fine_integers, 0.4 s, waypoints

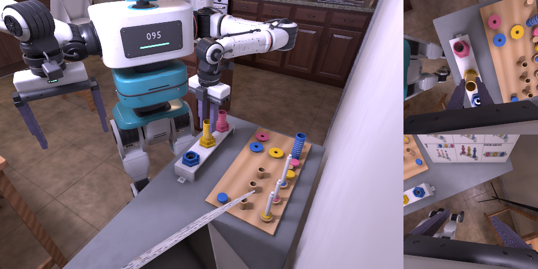R 393 -299 247, 0 0 -100, 0 -100 0, 128. L 363 87 118, 0 0 -100, 93 37 0, 31. Base. Camera 960 -245 626, -69 36 -62, 46 89 0
39288,-29902,24716,31414,-17,16,12800,36339,8720,11828,-17585,-25978,35,3103,0,0,0

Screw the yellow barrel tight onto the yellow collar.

39290,-29897,24710,31416,-20,8,12800,36457,8702,11836,-18846,-25182,34,0,-9,-3,2
